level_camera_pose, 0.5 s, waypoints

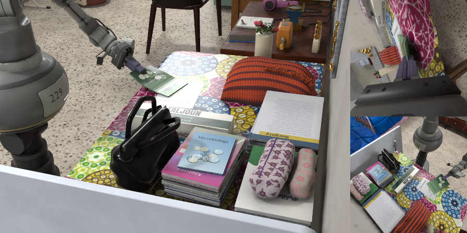R -161 723 1519, 72 46 -51, -37 89 26, 5. Camera 769, -2 52 85, 100 4 0
R460681630572546449463589526005

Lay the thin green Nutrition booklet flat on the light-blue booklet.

R489642607541546421479589541000
